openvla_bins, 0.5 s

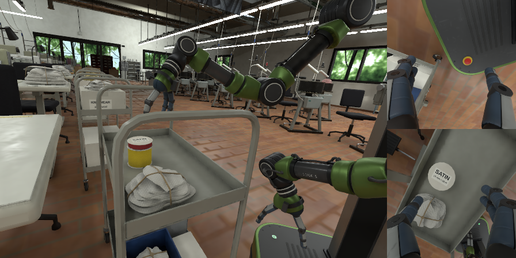R -130 -54 654, -31 87 37, 41 -23 89, 111, tips 0 -65 145, 12 63 147, -12 63 147. L 305 354 651, -9 95 30, 73 26 -63, 126, tips 0 75 145, 12 -74 147, -12 -74 147. Camera 953, 8 -96 -28

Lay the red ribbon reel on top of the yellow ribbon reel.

done
